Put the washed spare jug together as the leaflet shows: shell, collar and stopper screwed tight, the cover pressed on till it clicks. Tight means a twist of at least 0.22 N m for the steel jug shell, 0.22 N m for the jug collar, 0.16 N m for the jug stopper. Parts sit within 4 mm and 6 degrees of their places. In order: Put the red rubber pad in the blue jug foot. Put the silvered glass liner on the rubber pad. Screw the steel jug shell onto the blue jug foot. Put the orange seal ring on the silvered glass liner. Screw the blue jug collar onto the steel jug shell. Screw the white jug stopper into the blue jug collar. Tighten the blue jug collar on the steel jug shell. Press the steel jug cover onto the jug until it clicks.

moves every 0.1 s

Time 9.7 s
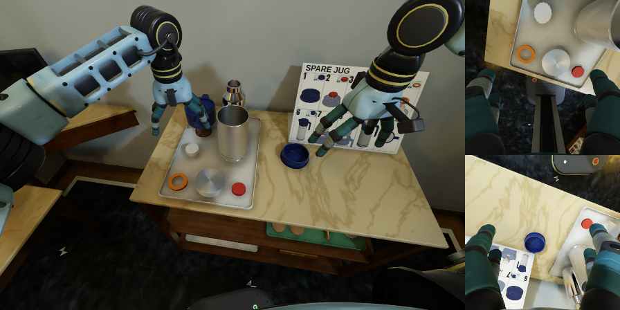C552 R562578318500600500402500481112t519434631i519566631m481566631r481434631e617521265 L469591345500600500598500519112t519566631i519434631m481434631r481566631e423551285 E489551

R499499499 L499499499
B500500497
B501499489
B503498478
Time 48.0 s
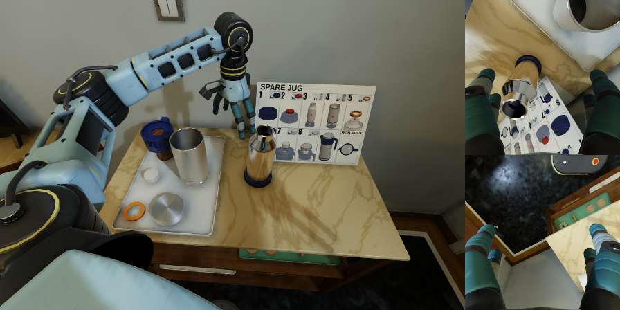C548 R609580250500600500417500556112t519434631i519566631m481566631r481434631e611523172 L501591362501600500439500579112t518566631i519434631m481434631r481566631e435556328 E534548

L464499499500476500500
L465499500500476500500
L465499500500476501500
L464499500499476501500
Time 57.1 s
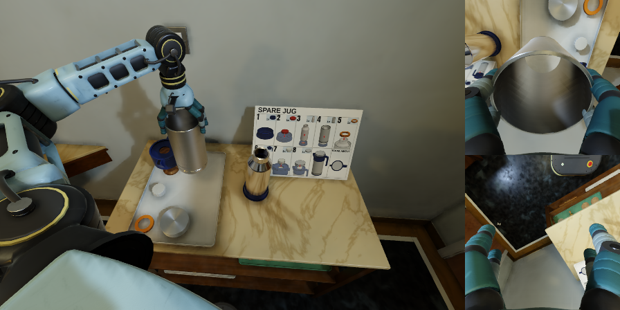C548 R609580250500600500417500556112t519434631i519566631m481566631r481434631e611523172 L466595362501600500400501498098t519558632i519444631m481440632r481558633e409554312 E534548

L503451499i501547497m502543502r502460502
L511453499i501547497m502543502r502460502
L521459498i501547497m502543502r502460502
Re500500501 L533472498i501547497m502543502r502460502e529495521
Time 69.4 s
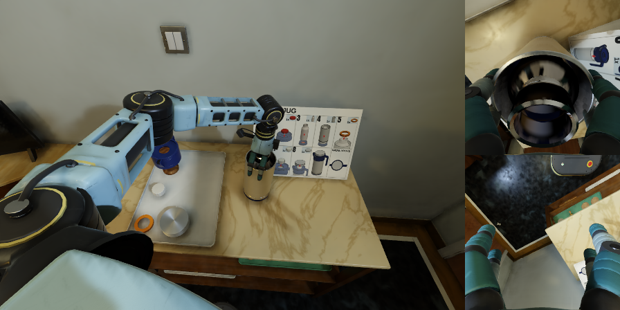C548 R609580250500600500417500556112t519434631i519566631m481566631r481434631e611523173 L527638362500600499543501590098t518559632i519445632m481441632r481559632e459566330 E534548

Li501551496m501538503r501462503
Li501551496m501538503r501462503
L498502499500501499500i501551496m501538503r501462503
Li501551496m501538503r501462503
Li501551496m501538503r501462503
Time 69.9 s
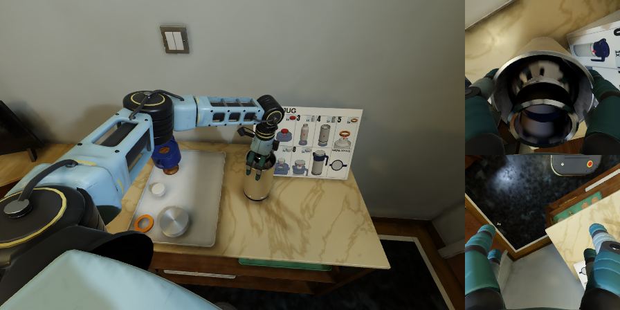C548 R609580250500600500417500556112t519434631i519566631m481566631r481434631e611523173 L527638361499600499549501587098t518559632i519445632m481441632r481559632e459566330 E534548

L498502499500501499500i501551496m501538503r501462503
L498502499500507499500i501551496m501538503r501462503
L498502499500515499500i501551496m501538503r501462503
L498502499501525499500i501551496m501538503r501462503
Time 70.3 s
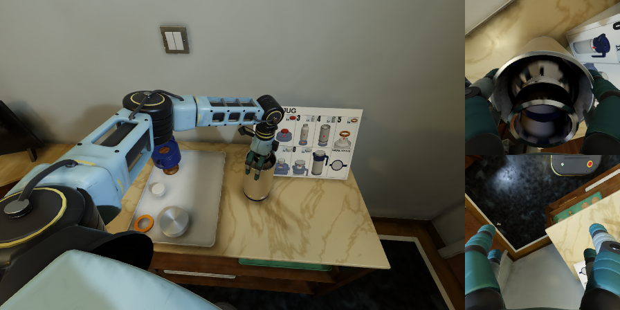C548 R609580250500600500417500556112t519434631i519566631m481566631r481434631e611523173 L527638361500600499557501582098t518559632i519445632m481441632r481559632e459566330 E534548

L498502499501533499500i501551496m501538503r501462503
L498502500500537499500i501551496m501538503r501462503
L499502500500539500500i501551496m501538503r501462503
L498503500500540500500i501551496m501538503r501462503
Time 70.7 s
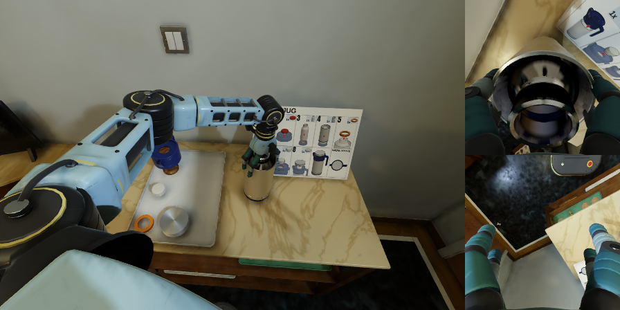C548 R609579250500600500417500556112t519434631i519566631m481566631r481434631e611523173 L527638361499600500586501551098t518559632i519445632m481441632r481559632e459566330 E534548

L498503500500540499500i501551496m501538503r501462503
L498503500500540499500t500474504i501551496m501538503r501462503
L497503500500540499500i501551496m501538503r501462503
L498503500500540499500i501551496m501538503r501462503e500498500
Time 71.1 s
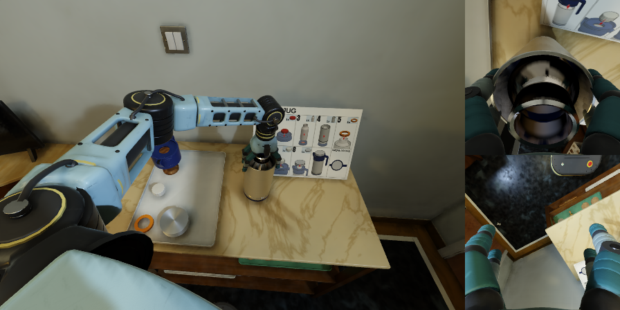C548 R609580250500600500417500556112t519434631i519566631m481566631r481434631e611523173 L527639361499600500600501507098t519559632i519445632m481441632r481559632e459566330 E534548

L497503500499540499500i501551496m501538503r501462503
L497503500499540499500i501551496m501538502r501462503
L497503500499540499500
L498503499500540499500i501551496m501538503r501462503
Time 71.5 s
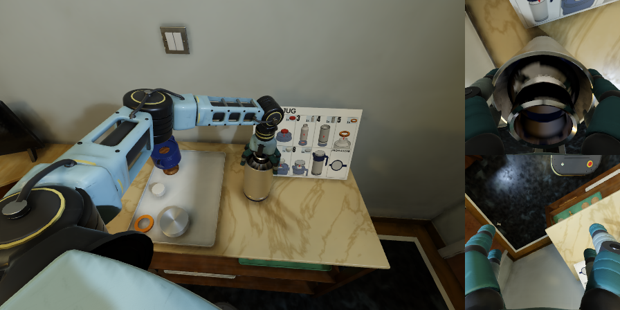C548 R609580250500600500417500556112t519434631i519566631m481566631r481434631e611523173 L527639361499600500592501461098t519559632i519445632m481441632r481559632e459565330 E534548

L498504499500540500500i501551496m501537503r501462503
L498504499499540500500i501551496m501537503r501462503
L497504499499538500500i501551496m501537503r501462503
L497504500499532500500i501551496m501537503r501462503
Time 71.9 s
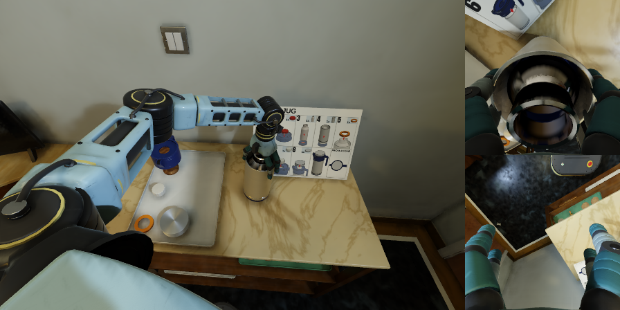C548 R609580250500600500417500556112t519434631i519566631m481566631r481434631e611523173 L527639361500600501566501425098t519559632i519445632m481441632r481559632e459565330 E534548

L497503500499525500500i501551496m501537503r501462503
L497503500499515500500i501551496m501537503r501462503
Li501551496m501537503r501462503
Li501551496m501537503r501462503
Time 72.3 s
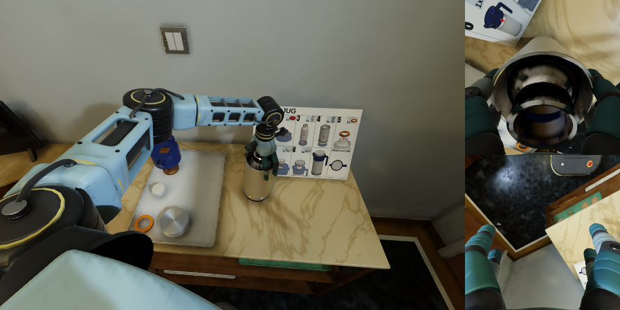C548 R609580250500600500417500556112t519434631i519566631m481566631r481434631e611523173 L527639361500600501552501414098t519559632i519445632m481441632r481559632e459565330 E534548

Li501551496m501537503r501462503
Li501551496m502537503r502462503
Li501551496m502537503r502462503
L497503499499503500500i501551496m502537503r502462503
L497503499499508500500i501551496m502537503r502462503
L497504499499515500500i501551496m502537503r502462503
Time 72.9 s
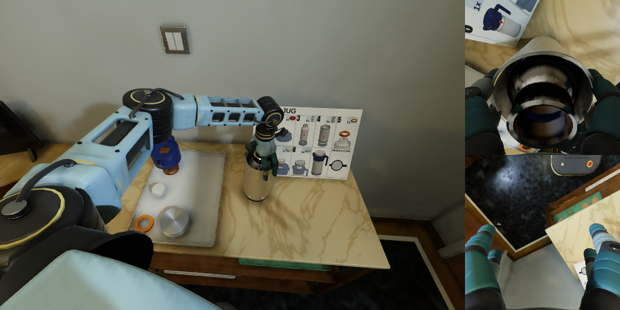C548 R609580250500600500417500556112t519434631i519566631m481566631r481434631e611523173 L527639361500600501547501412098t519559632i519445632m481441632r481559632e459565330 E534548

L497504499499522500500i501551496m502537503r502462503
L496504499499527500500i501551496m502537503r502462503
L496505499499529501500i501551496m502537503r502462503
L497505499499530501500i501551496m502537503r502462503
